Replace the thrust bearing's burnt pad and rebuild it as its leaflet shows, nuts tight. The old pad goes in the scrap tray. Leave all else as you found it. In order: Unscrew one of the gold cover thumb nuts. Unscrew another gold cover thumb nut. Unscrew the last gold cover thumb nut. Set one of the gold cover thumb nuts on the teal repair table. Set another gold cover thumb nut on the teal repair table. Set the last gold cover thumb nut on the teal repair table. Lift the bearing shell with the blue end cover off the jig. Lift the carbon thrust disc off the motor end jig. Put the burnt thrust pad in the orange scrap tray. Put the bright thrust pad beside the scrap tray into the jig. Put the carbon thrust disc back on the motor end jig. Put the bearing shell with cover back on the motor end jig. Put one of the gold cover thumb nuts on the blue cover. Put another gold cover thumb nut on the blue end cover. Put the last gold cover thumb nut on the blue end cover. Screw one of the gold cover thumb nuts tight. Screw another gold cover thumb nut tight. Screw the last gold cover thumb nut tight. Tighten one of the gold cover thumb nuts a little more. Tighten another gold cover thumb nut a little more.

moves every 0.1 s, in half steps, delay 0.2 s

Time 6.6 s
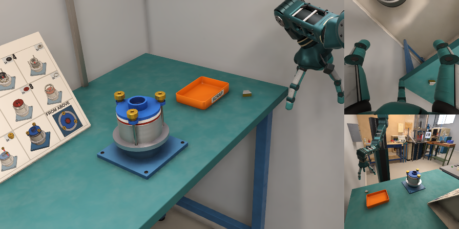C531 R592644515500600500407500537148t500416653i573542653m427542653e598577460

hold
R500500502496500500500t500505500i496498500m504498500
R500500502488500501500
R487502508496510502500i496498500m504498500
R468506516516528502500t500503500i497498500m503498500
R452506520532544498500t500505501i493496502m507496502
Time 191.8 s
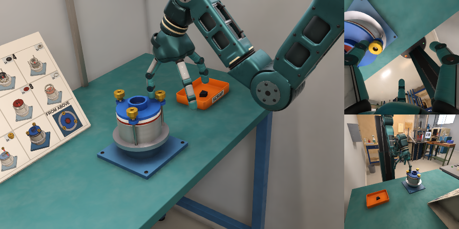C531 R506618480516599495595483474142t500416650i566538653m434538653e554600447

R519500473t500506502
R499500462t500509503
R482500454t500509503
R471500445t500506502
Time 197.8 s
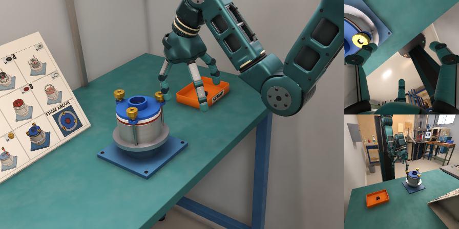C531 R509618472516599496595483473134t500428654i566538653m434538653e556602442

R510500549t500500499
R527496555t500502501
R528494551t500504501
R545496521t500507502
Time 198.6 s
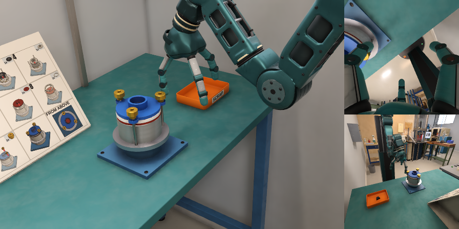C531 R514618481516599495595483474136t500424653i566538653m434538653e559602446

R466502454
R452502474t500492499
R444500503t500493499
R472498532t500498499
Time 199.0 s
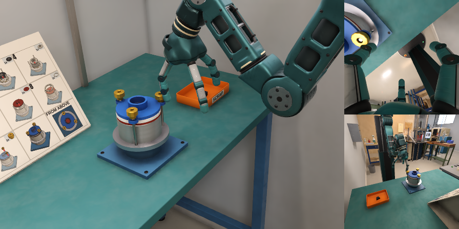C531 R509619472516599496595483473135t500426653i566538653m434538653e556602442

R506498546
R518498534t500501500
R512498515t500503501
Rt500506502
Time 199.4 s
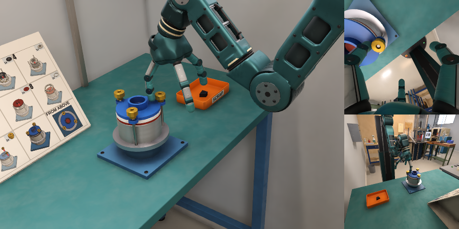C531 R504618479516599495595483474140t500418651i566538653m434538653e553600446

Rt500508502
R502500500t500509502
R490496503t500509502
R480490504t500509502
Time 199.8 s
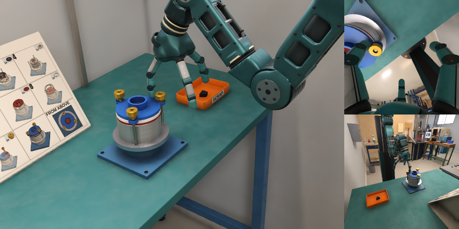C531 R504618479516599496595483474139t500419651i566538653m434538653e553600447

R482478504t500507502
R486468502
R468462504500494500500t500497500
R440460505500486500500t500495499
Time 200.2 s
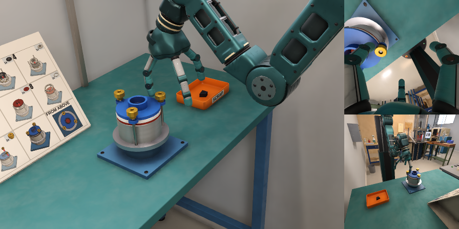C531 R501614480516599495595483473133t500428654i566538653m434538653e549597449

R419470512500480500500
R409486517500478500500
R412514519500478500500
R423536514500482502500
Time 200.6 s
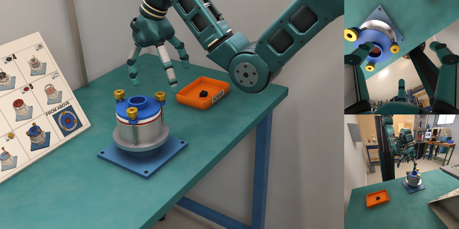C531 R486608483518598497597482485136t500423653i566538653m434538653e538588454

R452546506500490502500
R484544502
R512528501
R531510504
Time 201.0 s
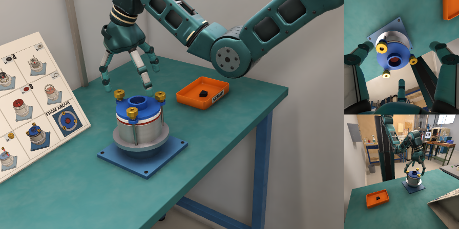C531 R476615485518598498598482494137t500423653i566538653m434538653e534585454

R531500518
R526498529
R533498522t500506501
R541500503t500507501
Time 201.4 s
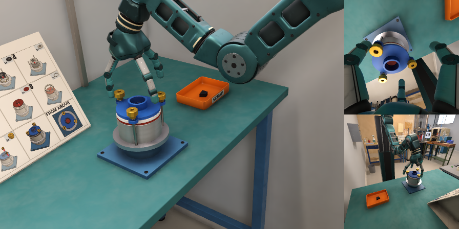C531 R480617486517599499598483494140t500418651i566538653m434538653e537587455

R532502480t500507501
R513500462t500507502
R496500450
R481502444
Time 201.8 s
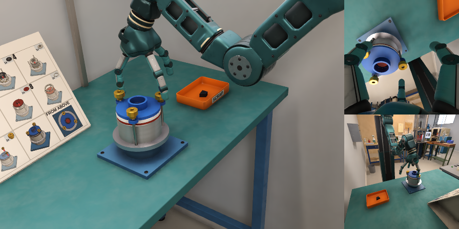C531 R486617488517599499598483492136t500424652i566538653m434538653e541591453

R465504462t500494499
R455504492500496500500t500491498
R472502522t500492498
R498500536
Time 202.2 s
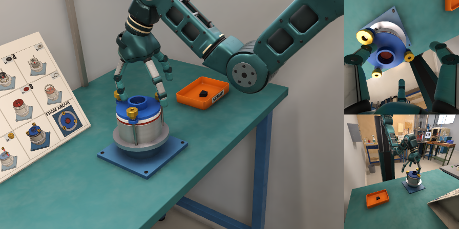C531 R481618479517599499598483494134t500427653i566538653m434538653e538590450

R514496545t500497499
R520496546
R532498530t500507502
R539500509t500510503
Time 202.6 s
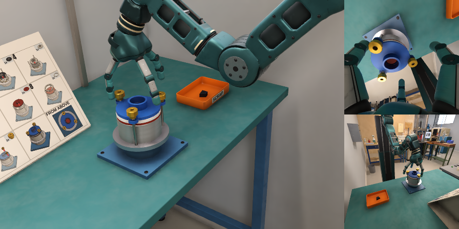C531 R480617486517599499598483495142t500415650i566538653m434538653e538588454

R528500482t500511504
R511500460t500511503
R496500450t500507502
R483502446
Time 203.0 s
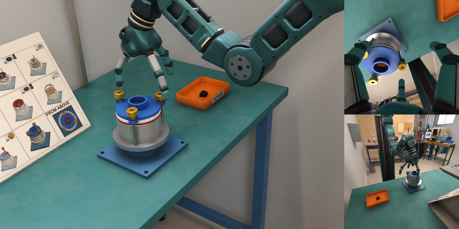C531 R486617487516599499598484492134t500427654i566538653m434538653e541591453

R467502464t500495499
R459502491t500492498
R472500520t500491498
R495500539t500490498
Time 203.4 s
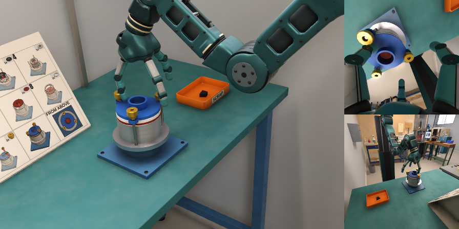C531 R483617479517599499598483494131t500432654i566538653m434538653e538590451

R508500551t500492498
R517500552
R532500532t500505501
R541500505t500507502
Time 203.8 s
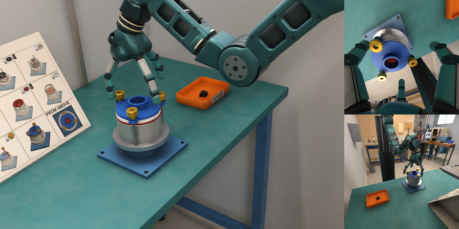C531 R480617486517599499598483495142t500415650i566538653m434538653e538588455

R528500478t500507502
R509502461t500507502
R493502446t500506502
R482504440
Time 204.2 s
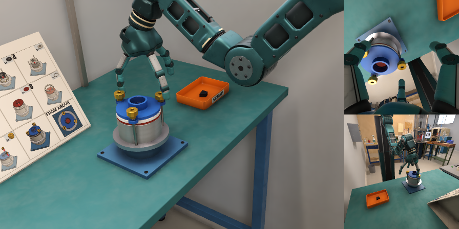C531 R486617488516599500598484492137t500422652i566538653m434538653e541591453

R465504462t500494499
R456504489t500492498
R470502520t500494498
R495502537
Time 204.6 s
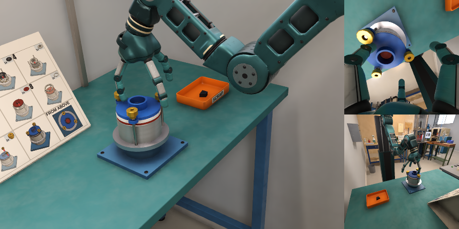C531 R482618479517599499598483493134t500427654i566538653m434538653e538590450

R506500532t500499500
hold
Rt500506502
Rt500509503
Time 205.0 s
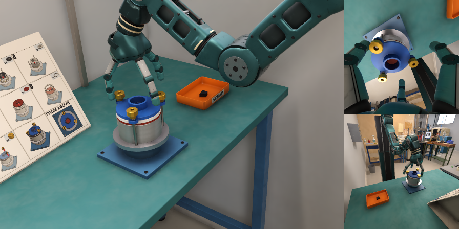C531 R480618484517599499598483495141t500417651i566538653m434538653e537588453

R507500505t500510503
R511500521t500511503
R516500534t500511503
R532498528t500513503
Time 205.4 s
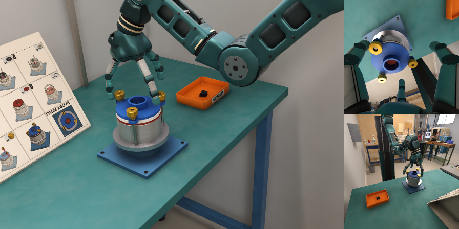C531 R480618484517599499598483495140t500418651i566538653m434538653e537588453

R541498507t500513503
R532500480t500512502
R511500458t500505500
R492500453t500497499
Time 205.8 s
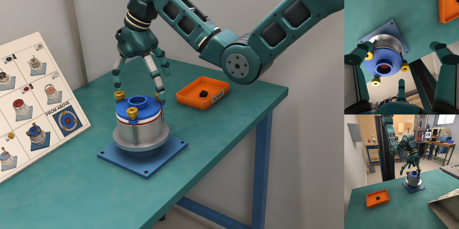C531 R485618488517599499598483494133t500429654i566538653m434538653e541590454

R482502456t500493499
R469502476t500489498
R461502497t500489498
R474500519t500491498
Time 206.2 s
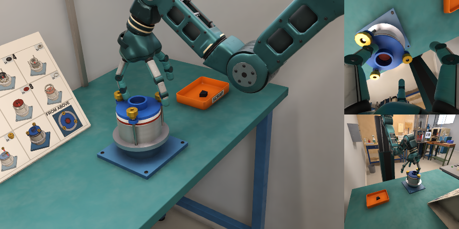C531 R483618479517599499598483494132t500430654i566538653m434538653e540591450

R494498535t500494499
R508498545t500497499
R516500548t500501500
R530500533t500505501
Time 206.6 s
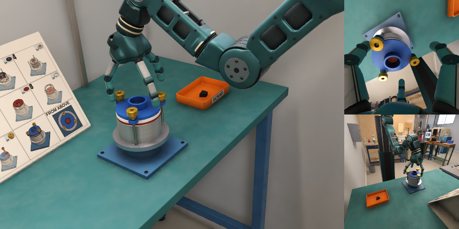C531 R480618483517599499598483495140t500417651i566538653m434538653e537588453

R539502509t500507502
R528502482t500507502
R509504463t500508502
R494502452t500505501
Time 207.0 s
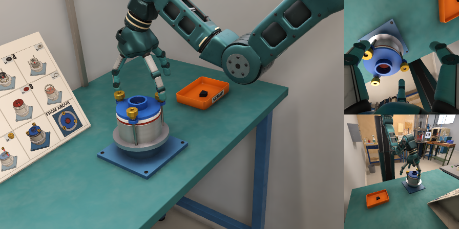C531 R486618488517599499598483493138t500421652i566538653m434538653e541590454

R483502444
R467502460t500494499
R456502485t500490499
R468504516t500488498
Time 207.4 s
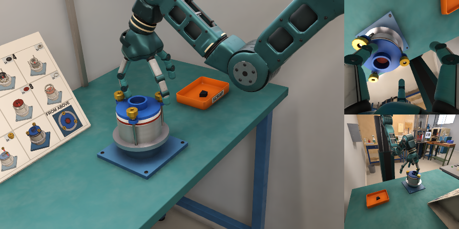C531 R485618481516599499598484492130t500434654i566538653m434538653e540591450

R487504540t500488498
R506502552t500491498
R518500550
R532498528t500503501
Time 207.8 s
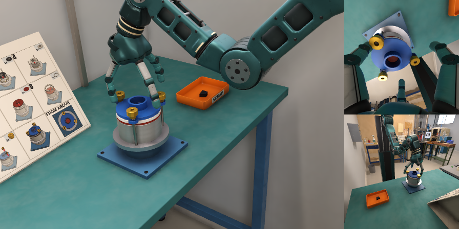C531 R480619483517599499598483495140t500418651i566538653m434538653e538588453

R539498505t500506501
R526500481t500507501
R507500463t500508502
R493502446t500507502
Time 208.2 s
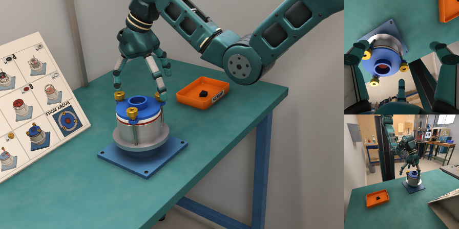C531 R486618489516599499598484494141t500417651i566538653m434538653e541590454

R483504432
R461504448
R445502483t500491498
R465500525
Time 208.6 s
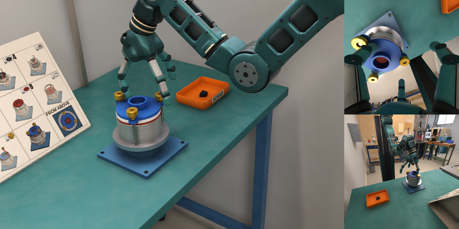C531 R485618480516599499598484492133t500429654i566538653m434538653e540592449

R496500553
R512498565
R517496558
R540496529t500505502
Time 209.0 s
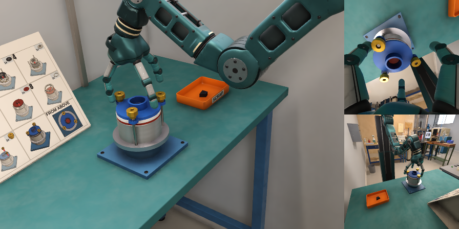C531 R479619485517599499598483495139t500419651i566538653m434538653e537588454

R556498497t500502501
R536500469
R503500455
R485502447
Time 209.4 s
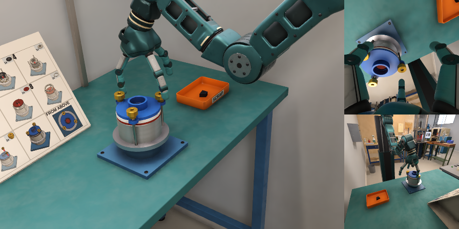C531 R488618489517599499598483494136t500424653i566538653m434538653e542591454

R477502448t500497499
R459502463t500494498
R448502490t500494498
R471502524
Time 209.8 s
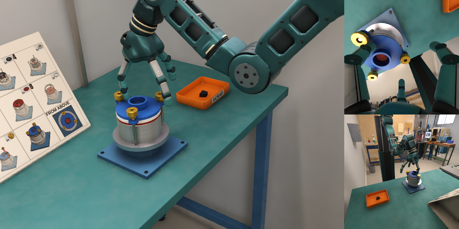C531 R484618479517599499598483494136t500425653i566538653m434538653e540592450

R498502551t500500501
R511500559t500501501
R517498556
R538500530t500508502
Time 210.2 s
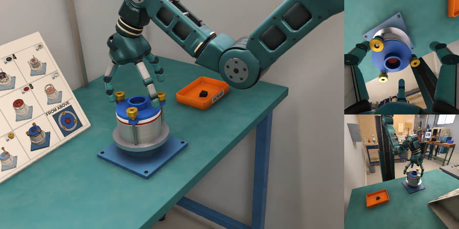C531 R480619484517599499598483495141t500417651i566538653m434538653e537588454

R554500499
R535500471t500501500
R501498456
R481500448
